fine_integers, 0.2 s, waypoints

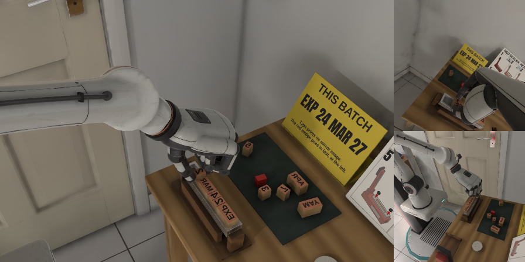R 499 83 853, 0 0 -100, 100 0 0, 7, tips 21 46 176, 22 84 178, 10 64 89, -15 61 79, -31 59 72. Base. Camera 228 -416 1528, 33 63 -71, 88 -47 0
49897,8274,85332,22200,22209,-63,699,2149,4610,17642,2230,8434,17817,969,6444,8914,-1467,6105,7900,-3115,5950,7183,0,0,0

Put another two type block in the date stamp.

49874,8234,84989,22206,22207,-67,0,2241,5677,17372,2408,7396,17526,956,6363,8981,-1506,6160,7857,-3039,5940,7183,25,0,0
